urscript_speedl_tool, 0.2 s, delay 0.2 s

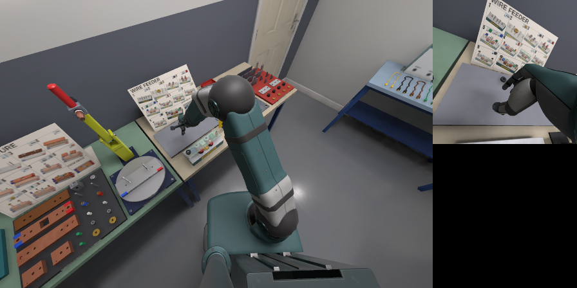R -203 671 531, -23 97 -6, -31 -1 95, 23, tips 15 20 124, 15 73 125, 6 43 74. Base. Head -2 57. Camera 804, 0 84 54, 100 0 0

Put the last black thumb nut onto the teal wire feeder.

speedl(in_tool([-0.016, 0.220, 0.010, 0.07, -0.34, -0.39]), a=5)
rq_move(193)
set_thumb([0.000, 0.000, 0.000])
set_index([0.000, 0.000, 0.000])
set_middle([0.000, 0.000, 0.000])
set_base([0.000, 0.000, 0.00])
set_head([0.00, 0.00])
